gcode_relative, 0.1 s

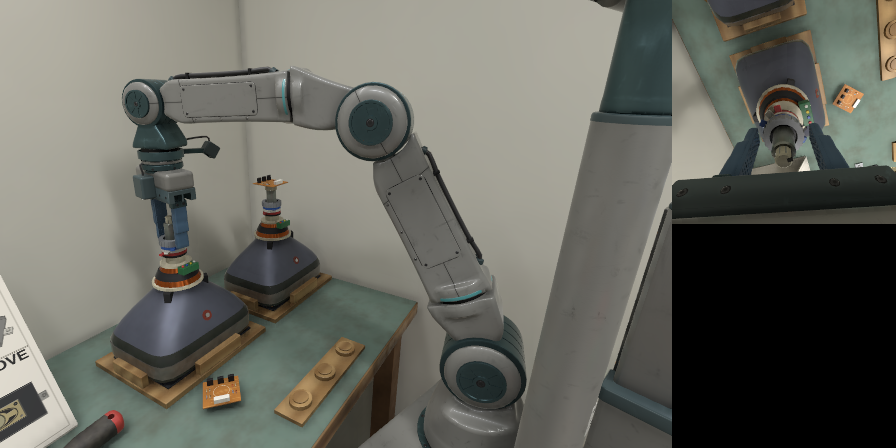R 515 279 996, -1 0 -100, -99 -12 0, 56. Camera -140 489 1247, 69 -64 -33, -67 -74 2

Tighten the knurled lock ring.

G4 P0
